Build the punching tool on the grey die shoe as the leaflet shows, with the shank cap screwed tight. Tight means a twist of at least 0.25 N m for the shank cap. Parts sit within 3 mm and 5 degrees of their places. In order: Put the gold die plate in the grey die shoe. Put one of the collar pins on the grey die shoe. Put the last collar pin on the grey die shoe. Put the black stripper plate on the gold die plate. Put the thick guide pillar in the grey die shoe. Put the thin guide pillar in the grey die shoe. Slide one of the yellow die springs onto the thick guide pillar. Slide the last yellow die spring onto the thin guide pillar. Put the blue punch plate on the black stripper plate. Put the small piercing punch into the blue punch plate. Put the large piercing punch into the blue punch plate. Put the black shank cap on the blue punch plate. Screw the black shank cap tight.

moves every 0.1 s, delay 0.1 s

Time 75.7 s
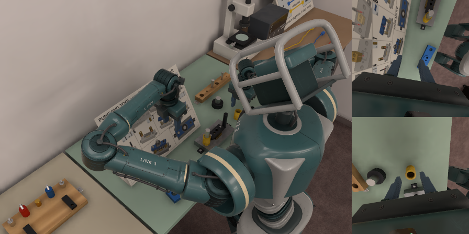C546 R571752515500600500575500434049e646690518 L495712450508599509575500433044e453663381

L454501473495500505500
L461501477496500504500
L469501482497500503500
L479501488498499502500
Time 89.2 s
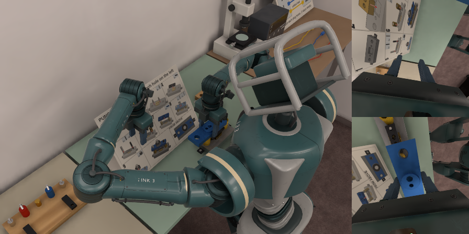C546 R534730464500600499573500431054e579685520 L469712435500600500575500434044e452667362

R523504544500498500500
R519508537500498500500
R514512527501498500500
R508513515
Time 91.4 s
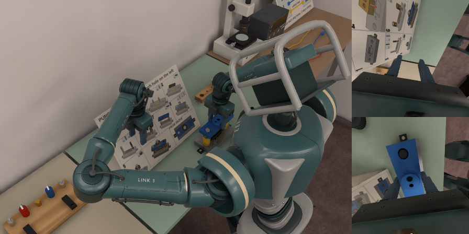C546 R544745485500600500575500434054e607694526 L469712435500600500575500434044e452666363

R500507500
R500503500
hold
hold
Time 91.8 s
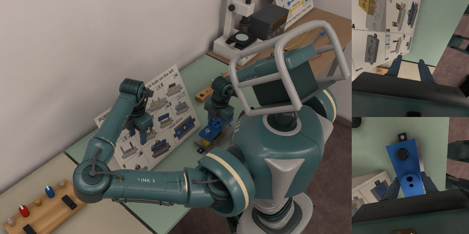C546 R544749484500600500575500434054e607696526 L469712435500600500575500434044e452666363

R500502500500500500513
hold
hold
hold
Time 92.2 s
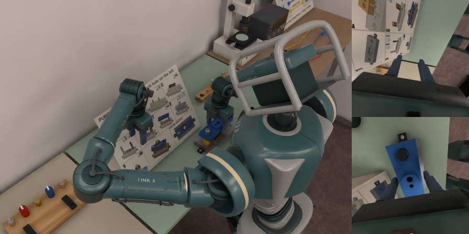C546 R544749485500600500575500434067e607696525 L469712435500600500575500434044e452666363

R500494500
R500482500
R502474510e506484502
R504474526e517482502
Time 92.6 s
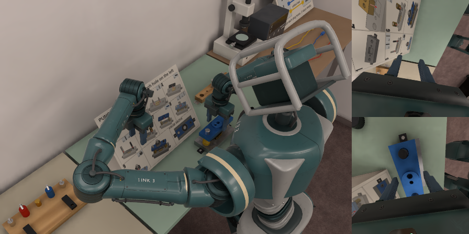C546 R544744485500600500575500434067e607694526 L469712435500600500575500434044e452666363

R507479541e527486501
R508488549e527492499
R508494552e525495498
R509498553e521496497
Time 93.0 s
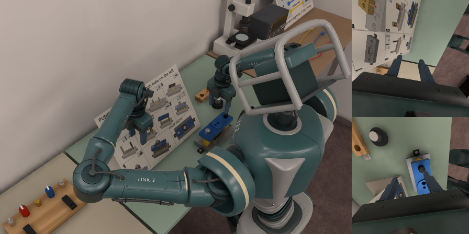C546 R547736503500600500575500434067e617688526 L469712435500600500575500434044e452666363

R510500554
R509501553
R509501553
R509500553
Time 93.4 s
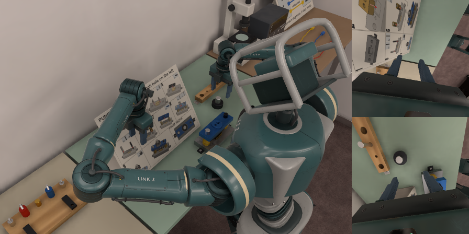C546 R551736527500600499575500434067e625687525 L469712435500600500575500434044e452666362

R509500553
R508500553
R508501553
R509503553
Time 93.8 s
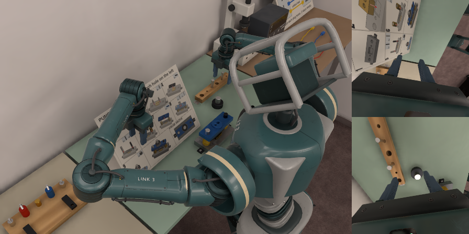C546 R554736550500600499575500434067e626687525 L469712435500600500575500434044e452666362

R508506550
R508511549
R506518541502500499500
R503526526
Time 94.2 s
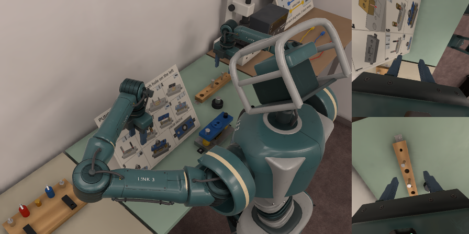C546 R558740572499600499575500434067e619687526 L469712435500600500575500434044e452666362

R501526513
R500520504
R500513501
R500507499
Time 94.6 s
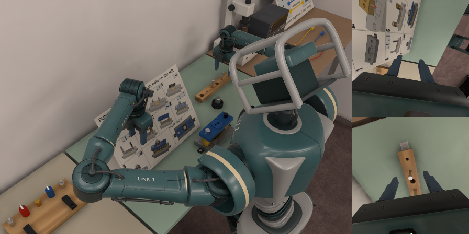C546 R559749577500600500575500434067e614691526 L469712435500600500575500434044e452666362

R499503500
R499501500
hold
hold
hold
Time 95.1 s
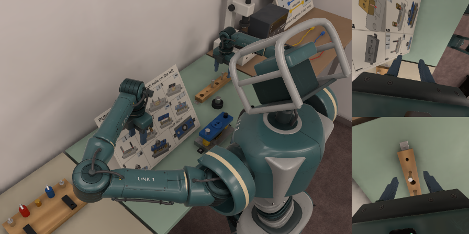C546 R559751577500600500575500434067e614692526 L469712435500600500575500434044e452666362

R500500500500501500460
R500500500500501500460
R500500500500500500460
R500500500500499500460
R500500500500500500460
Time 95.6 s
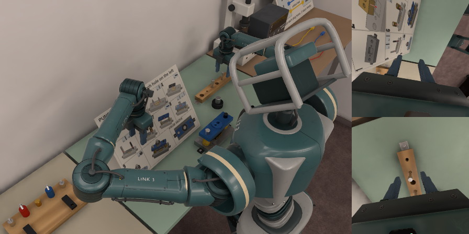C546 R559751577500600500575500434048e614692526 L469712435500600500575500434044e452666362

R500500500500500500461
hold
hold
hold
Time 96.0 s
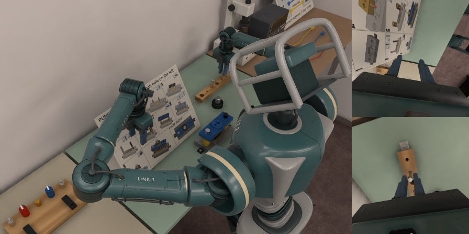C546 R559751577500600500575500434012e614692526 L469712435500600500575500434044e452666362

hold
R500496500
R500489500
R499481500
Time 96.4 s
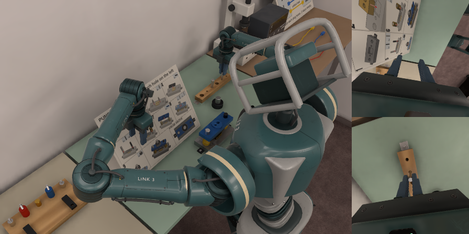C546 R559750577500600500575500434011e614691526 L469712435500600500575500434044e452666362

R499477500
R499470498
R499461493499500500500
R497457484
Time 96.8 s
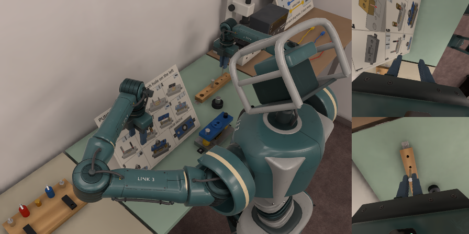C546 R558738577500600500575500434011e614688526 L469712435500600500575500434044e452666362

R495460473
R493468464
R492478457
R491487452e514495498 Le501500500
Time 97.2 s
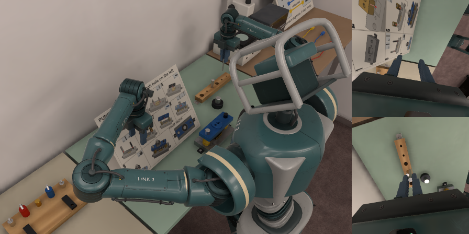C546 R556722563500600501575500434011e619682526 L469712435500600500575500434044e452666362

R491494449e512496498
R491498448
R490500448
R490501448
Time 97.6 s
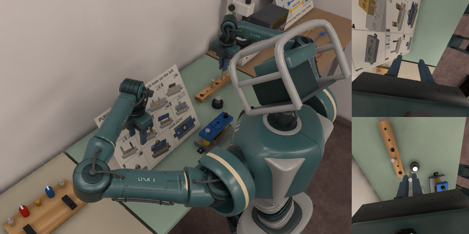C546 R553719541500600501575500434011e624681525 L469712435500600500575500434044e452665362

R490500448
R490500448
R491501448
R491501447
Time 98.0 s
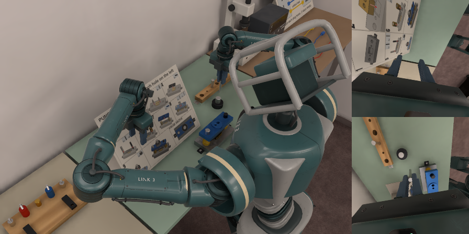C546 R549719519500600501575500434011e622681526 L469712435500600500575500434044e452665362

R490501448
R490502449e477496502
R491503450
R492507455
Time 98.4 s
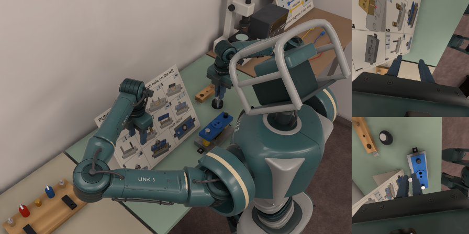C546 R545720496500600501575500434011e613680527 L469712435500600500575500434044e452665362

R494511465499501500500
R496513476
R498513490
R499511498
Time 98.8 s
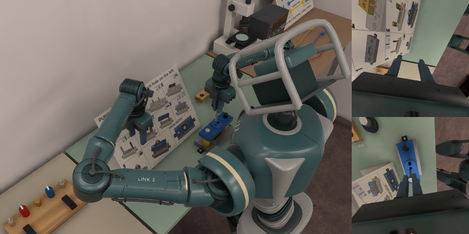C546 R543725483501600500575500433011e603681526 L469712435500600500575500434044e452665362

R500506500
R500503500
hold
hold
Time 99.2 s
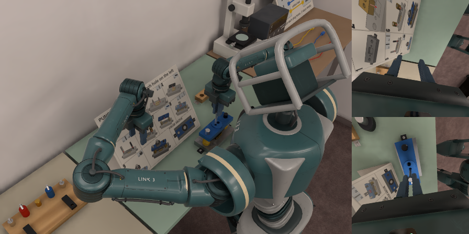C546 R543728483500600500575500433011e603683526 L469712435500600500575500434044e452665362

hold
R500502500
R500504500
R500505501
R500504501
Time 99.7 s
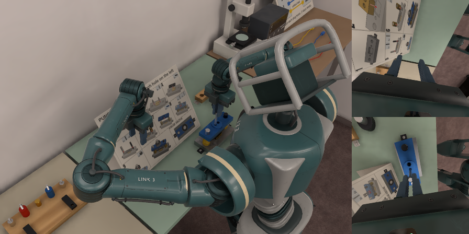C546 R543729483500600500575500433011e603684526 L469712435500600500575500434044e452665362

R500504500
R500505500
R500509500
R500513500
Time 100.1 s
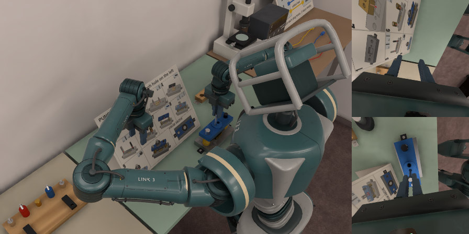C546 R543731483500600500575500433011e603685526 L469712435500600500575500434044e452665362

R501515500
R500516500
R500516500
R500515500
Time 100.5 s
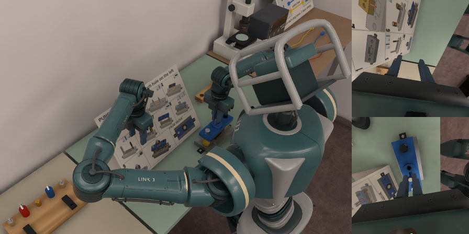C546 R543738483500600500575500433011e604688526 L469712435500600500575500434044e452665362

R500511501
R501508501
R501506500
R500506500
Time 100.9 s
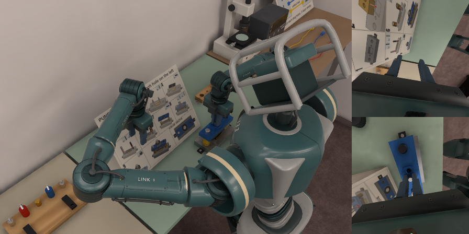C546 R543742483500600500575500433011e604691526 L469712435500600500575500434044e452665362

R500504500
hold
hold
R500503500500500500523
hold
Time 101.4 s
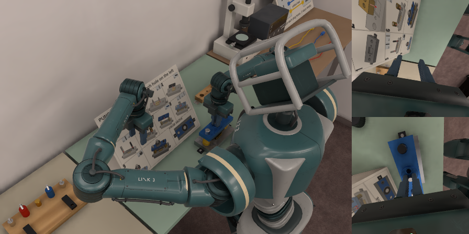C546 R543743483500600500575500433011e604691526 L469712435500600500575500434044e452665362

hold
hold
hold
hold
